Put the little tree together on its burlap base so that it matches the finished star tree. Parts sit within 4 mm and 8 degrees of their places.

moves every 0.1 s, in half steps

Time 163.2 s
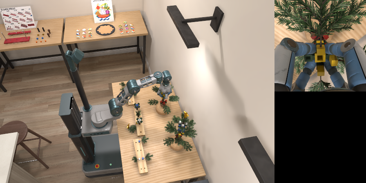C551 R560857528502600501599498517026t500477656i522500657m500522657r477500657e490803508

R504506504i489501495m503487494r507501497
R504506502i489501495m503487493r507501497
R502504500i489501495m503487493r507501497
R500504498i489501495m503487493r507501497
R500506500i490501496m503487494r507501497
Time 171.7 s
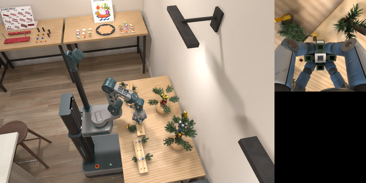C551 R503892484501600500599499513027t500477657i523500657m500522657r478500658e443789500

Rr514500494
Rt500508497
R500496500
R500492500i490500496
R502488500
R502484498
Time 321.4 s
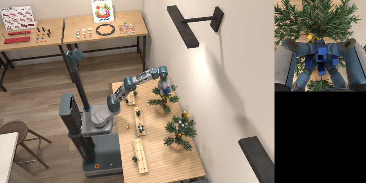C551 R560840526516599504582489443026t500478657i522500657m500523657r477500657e483801514

Ri488498495m501490496r510498495
R500496500i488498495m501490496r510498495
R500488502500500498500i488498495m501490496r510498495
R500484504i488498495m501490496r510498496
R498488502i488498495m501490496r510498496
R500496500i488498495m501490496r510498496
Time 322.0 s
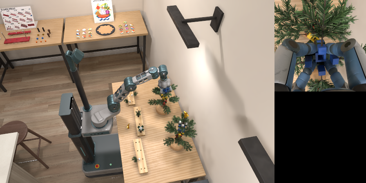C551 R560837527517598504582488443026t500478657i522500657m500523657r477500657e484802514

Ri488498495m501490496r510498496
Ri488498495m501490496r510498496
R498500502t500508496i488498494m501490496r510498495
R496504502i488498494m501490496r510498495
R494508504500500502500i488498495m501490496r510498496
R496508502i488498495m501490496r510498496
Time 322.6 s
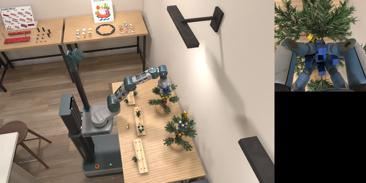C551 R560838528517599504582489443026t500478657i522500657m500523657r478500657e483801515

R500508500i488498495m501490496r510498496
R500506498i488498495m501490496r510498496
R498506500i488498495m501490496r510498496
R498508500i488498495m501490496r510498496
R500510500i488498495m501490496r510498496
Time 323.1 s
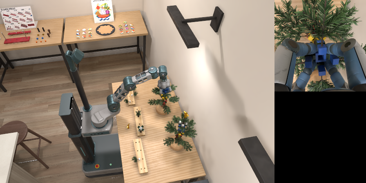C551 R559840528517599504582489443026t500478657i522500657m500523657r478500657e482801515

R500500500t500507497i488498495m501490496r510498496
R502498502i488498495m501490496r510498496
Ri488498495m501490496r510498495
R500500500i488498495m501490496r510498495
Ri488497495m501490496r510497495
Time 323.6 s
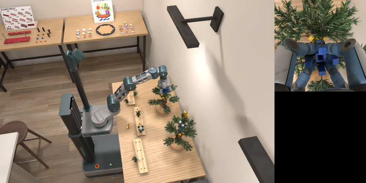C551 R560840528516599504582489443026t500478657i522500657m500523657r478500657e483801515

Ri488497495m501490496r510497496
R500496500i488497495m501490496r510497496
R502488498500502498500i488497495m501490496r510497496
R504484496i488497495m501490496r510497496
R502490496502500500500i488497495m501490496r510497496
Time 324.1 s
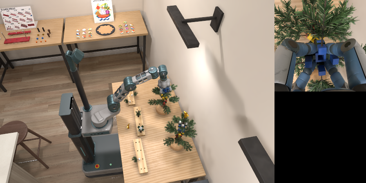C551 R560838527517598504581488443026t500478657i522500657m500523657r477500657e483801514

Ri488497495m501490496r510497496
Ri488497494m501490495r510497495
Ri488497494m501490495r510497495
R500500500498500500500i488497494m501490495r510497495
R504504500i488497495m501490496r510497496
